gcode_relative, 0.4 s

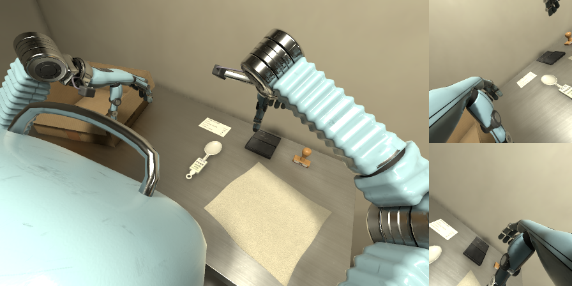R 599 -1 1167, 0 0 -100, 100 0 0, 108, tips 16 23 126, 25 155 127, 7 155 127, -11 156 122, -28 156 103. L 471 366 1104, 0 0 -100, -100 0 0, 108, tips 16 -23 126, 25 -155 127, 7 -155 127, -11 -156 122, -28 -156 103. Camera 134 -91 1462, 66 33 -68, 51 -85 9

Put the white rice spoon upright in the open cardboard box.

T1 G91 G1 X0.4 Y0.2 Z-0.3
T2 G91 G1 X5.0 Y-12.3 Z-1.4 A0.0 B0.0 C-6.0 S94.4
T2 M100 (thumb) 0.0 -10.3 2.0
T2 M100 (index) 0.0 12.0 0.0
T2 M100 (middle) 0.0 12.0 0.0
T2 M100 (ring) 0.0 12.0 0.0
T2 M100 (little) 0.0 9.2 3.2
